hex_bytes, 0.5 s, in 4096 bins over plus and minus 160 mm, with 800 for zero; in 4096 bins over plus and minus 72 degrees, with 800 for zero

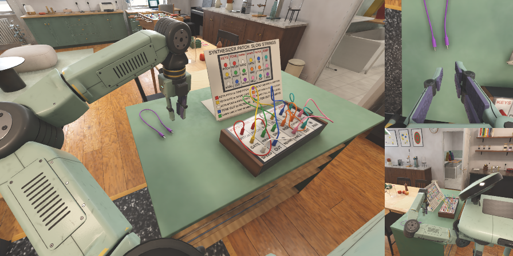R -56 339 440, -3 100 5, 82 0 58, 24. Base. Head -26 43. Camera 469, 0 68 73, 100 0 0

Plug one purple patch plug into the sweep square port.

A5A7BCA9480B77370DCD1800800800800800
